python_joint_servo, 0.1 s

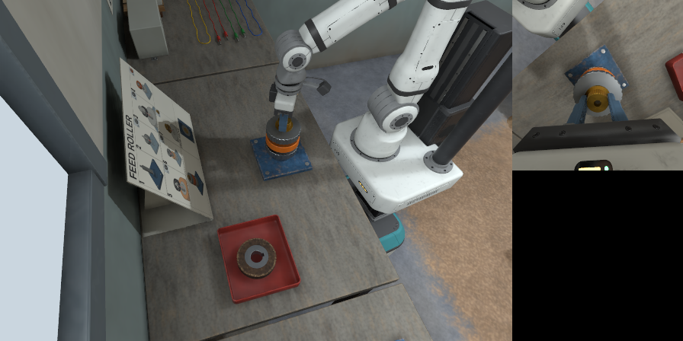R joints 12 -6 129 0 57 -155, 382 -69 159, 0 0 -100, 61 79 0, 38. Torso joints 430. Base. Camera 709 458 806, -24 -52 -82, -91 40 1
arm.servo_j([0.209, -0.097, 2.243, 0.000, 0.995, -2.697])
arm.gripper.move(0.038)
torso.move(0.430)
base.move(0.000, 0.000, 0.000)

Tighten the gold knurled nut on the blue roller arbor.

arm.servo_j([0.205, -0.094, 2.246, -0.001, 0.990, -2.209])
arm.gripper.move(0.028)
